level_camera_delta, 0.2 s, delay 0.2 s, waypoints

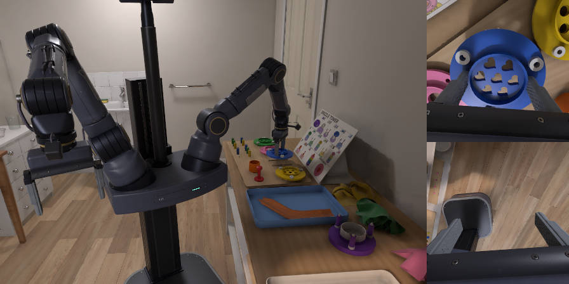R -312 311 518, 0 100 0, -87 0 -50, 110. L 346 565 1403, 0 100 0, -52 0 -85, 85. Base. Camera 1410, -1 34 94, 100 3 0

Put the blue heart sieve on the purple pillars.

R499500499500500500500 L499434499500500500490 B500500500
